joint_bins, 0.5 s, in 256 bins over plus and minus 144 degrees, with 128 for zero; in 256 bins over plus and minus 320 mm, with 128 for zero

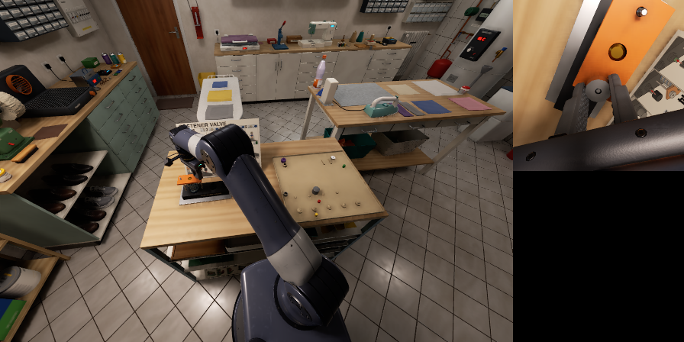R joints -34 59 50 0 72 -100, 561 338 143, -1 0 -100, 72 69 -1, 25. Torso joints 591. Base. Head -8 49. Camera 19 143 754, 65 -10 -75, -15 -99 0

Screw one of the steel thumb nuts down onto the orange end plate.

128 128 128 128 128 182 33 128 128 128 128 128 128
